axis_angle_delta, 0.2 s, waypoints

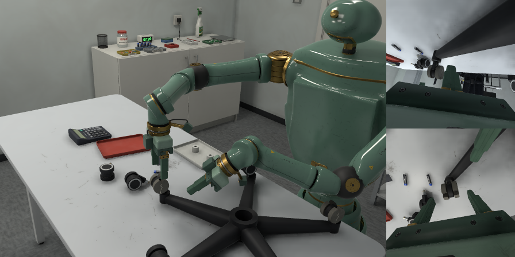R 629 -285 128, 0 0 -100, 37 93 0, 78. L 587 -186 80, 52 -53 -67, 71 70 0, 0. Base. Camera 1234 456 698, -64 -64 -42, -72 70 3

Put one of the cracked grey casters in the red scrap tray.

right position: 0.1 0.0 -1.3
left position: 0.1 -0.1 -0.5
